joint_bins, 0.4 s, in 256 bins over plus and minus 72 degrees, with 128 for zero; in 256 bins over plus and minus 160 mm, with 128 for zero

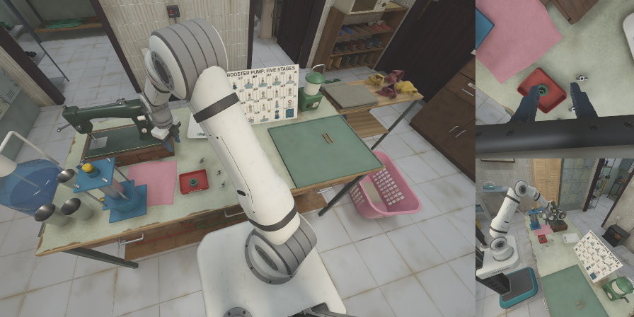R joints -25 36 99 0 45 -24, 562 237 195, 0 1 -100, 75 -66 0, 45. Torso joints 580. Base. Camera -6 129 801, 56 -17 -81, -30 -96 0

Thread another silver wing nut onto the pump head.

138 140 132 128 112 120 104 128 128 128 128
